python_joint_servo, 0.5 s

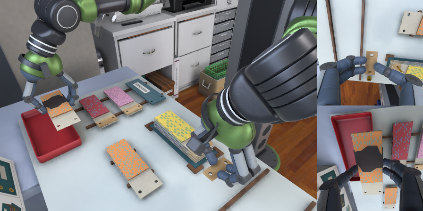R joints -14 29 64 -11 -55 -163, 698 -88 103, 0 0 -100, -100 0 0, 53, tips 0 -35 145, 12 35 146, -12 35 147. L joints 20 12 89 39 -111 82, 514 315 101, 0 3 -100, 1 -100 -3, 14, tips 0 16 129, 12 -15 131, -12 -16 131. Torso joints 663. Base. Camera 749 465 446, -46 -66 -60, -81 59 -3
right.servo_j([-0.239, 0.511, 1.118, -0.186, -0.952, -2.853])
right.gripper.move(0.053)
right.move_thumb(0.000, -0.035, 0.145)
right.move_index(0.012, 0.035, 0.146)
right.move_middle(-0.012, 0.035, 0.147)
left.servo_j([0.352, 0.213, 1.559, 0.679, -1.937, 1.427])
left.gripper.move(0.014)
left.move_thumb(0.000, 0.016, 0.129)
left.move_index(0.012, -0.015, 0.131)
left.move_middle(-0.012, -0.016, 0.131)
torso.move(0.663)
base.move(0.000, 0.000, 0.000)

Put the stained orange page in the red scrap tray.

right.servo_j([-0.175, 0.635, 0.828, -0.150, -0.768, -2.898])
right.gripper.move(0.039)
right.move_thumb(0.000, -0.029, 0.144)
right.move_index(0.012, 0.031, 0.146)
right.move_middle(-0.012, 0.030, 0.146)
left.servo_j([0.352, 0.212, 1.561, 0.679, -1.938, 1.427])
left.gripper.move(0.000)
left.move_thumb(0.000, 0.013, 0.128)
left.move_index(0.012, -0.013, 0.130)
left.move_middle(-0.012, -0.013, 0.130)
